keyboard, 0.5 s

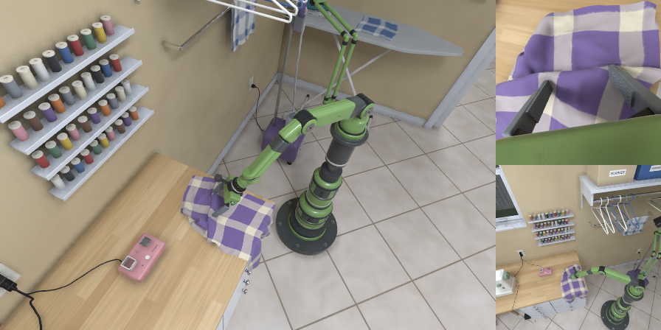R -67 1088 655, -58 81 -4, -6 0 100, 104. Camera 1866, 5 78 62, 100 -6 0

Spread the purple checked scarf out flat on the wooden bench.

> a31 w14 j1
